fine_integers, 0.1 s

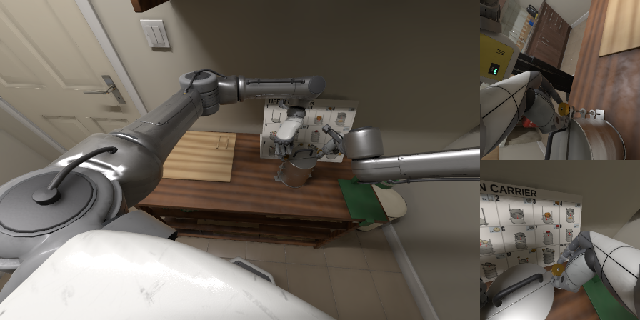R 656 -83 176, 10 33 -94, 95 -32 -1, 16, tips 15 28 134, 17 72 136, 7 48 69, -11 46 62. L 576 45 177, -10 -33 -94, 95 -32 1, 17, tips 15 -28 133, 17 -73 135, 7 -48 70, -11 -45 62. Base. Head 25 51. Camera 126 32 661, 57 27 -78, 43 -90 0
65616,-8265,17568,-23565,-16912,-4054,1575,1479,2784,13446,1666,7205,13572,697,4752,6935,-1093,4609,6154,57632,4540,17720,23551,16927,-4136,1675,1487,-2769,13342,1672,-7290,13528,690,-4840,6961,-1083,-4521,6177,0,0,0,4404,8898

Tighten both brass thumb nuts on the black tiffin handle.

65702,-8374,17465,-22289,-18316,-3812,2288,1379,2384,13446,1646,7735,13569,697,4752,7435,-1093,4509,6654,57667,4615,17623,22284,18344,-3914,2055,1487,-2469,13342,1672,-7690,13528,690,-4740,7261,-1083,-4421,6477,25,-9,-3,4402,8895
